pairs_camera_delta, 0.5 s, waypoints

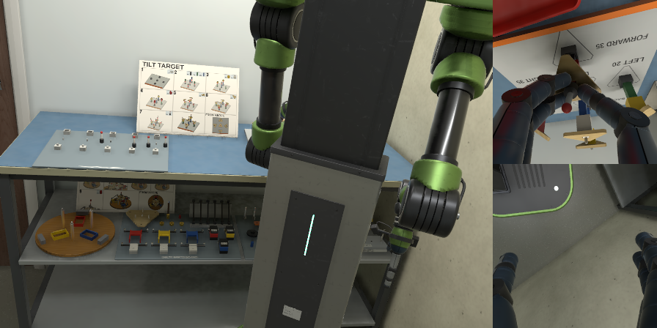R 434 304 1263, -4 81 59, 37 -53 76, 126, tips 0 -75 146, 12 74 147, -12 74 147. L 156 -122 1651, -11 62 78, -96 -26 8, 6, tips 0 11 145, 12 -13 149, -12 -11 147. Base. Camera 1509, 12 -90 -42

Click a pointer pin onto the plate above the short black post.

R: position x=+0 y=+0 z=+0 rotation rx=+0.1 ry=+0.0 rz=+0.0 index index_x=+0 index_y=+0 index_z=+0 middle middle_x=+0 middle_y=+0 middle_z=+0 | L: position x=+1 y=+0 z=-9 rotation rx=+4.3 ry=+0.2 rz=+0.9 grip=-6 thumb thumb_x=+0 thumb_y=-1 thumb_z=+0 index index_x=+0 index_y=+4 index_z=-2 middle middle_x=+0 middle_y=+4 middle_z=-1
